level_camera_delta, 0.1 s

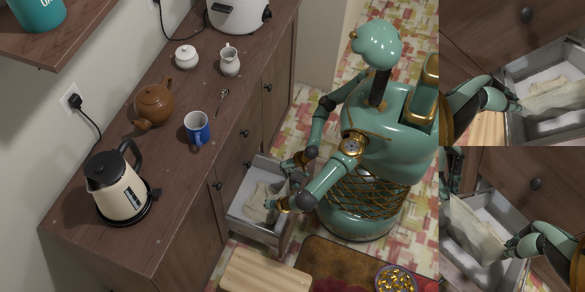R 130 1726 949, 3 99 -15, -93 8 36, 0, tips 11 33 106, 19 40 105, 3 43 106. L 62 1727 806, 13 97 22, 98 -10 -16, 0, tips 12 -32 106, 18 -42 105, 4 -40 106. Camera 2068, -8 84 54, 100 10 0

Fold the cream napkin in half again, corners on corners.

R500500500t503515495i497492497m501496497 L500500500500500500501t502482495i499510496m500505497
